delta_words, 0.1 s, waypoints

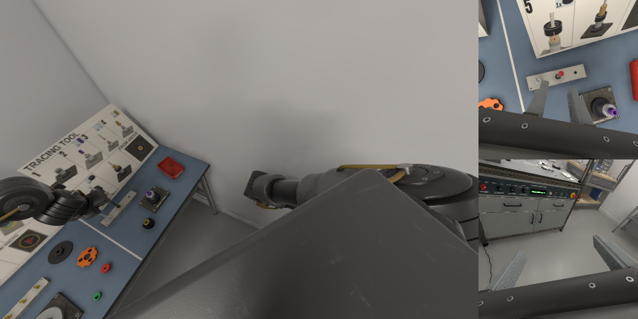R 402 655 -73, 39 36 -85, -67 -51 -53, 110. L -531 595 225, -30 88 37, 77 -1 64, 32. Camera 733, 0 81 59, 100 0 0

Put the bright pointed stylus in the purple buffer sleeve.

R right 0 L left 22 down 14 near 32 tipnear 4 ccw 1 tipright 3
